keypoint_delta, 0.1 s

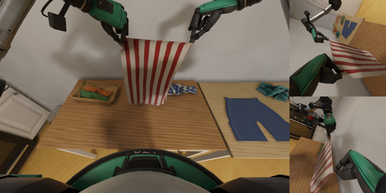R 180 157 401, -26 97 -1, -86 -23 46, 0, tips 8 44 123, 18 44 123, 6 45 63, -10 43 56, -22 42 50. L -90 160 399, 0 85 52, -100 0 1, 0, tips 14 -38 126, 17 -51 125, 7 -45 63, -10 -43 56, -22 -41 51. Base. Head 0 52. Camera 1504, 0 79 62, 100 0 0

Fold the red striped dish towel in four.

R505504508483493473484493476t509516494i503486493m500500500r500500500l500500500 L495498500495504492504504491t503476491i504520492m500500500r500500500l500500500 B500500500 E500500
